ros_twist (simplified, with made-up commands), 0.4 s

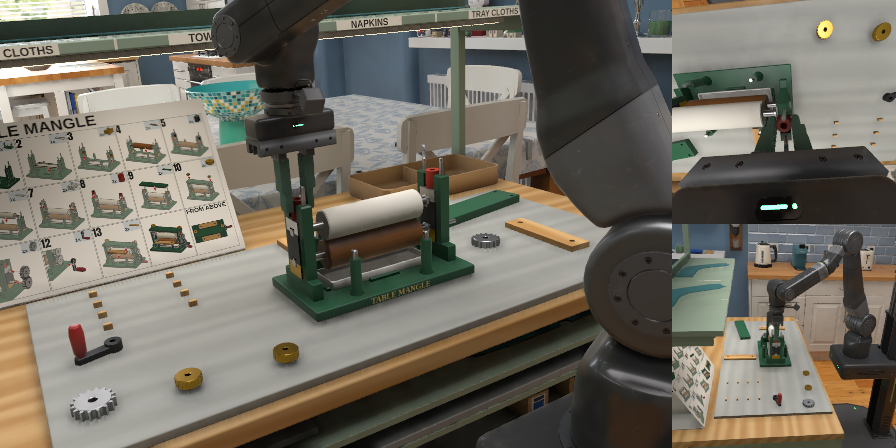R 511 140 943, 0 0 -100, 0 100 0, 20. Base. Camera -240 480 1184, 84 -44 -32, -49 -87 -7

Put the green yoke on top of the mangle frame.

twist: {linear: {x: 0.001, y: -0.001, z: 0.010}, angular: {x: 0.00, y: 0.00, z: 0.00}}
gripper: {position: 0.032}
cmd_vel: {linear: {x: 0.000, y: 0.000}, angular: {z: 0.000}}
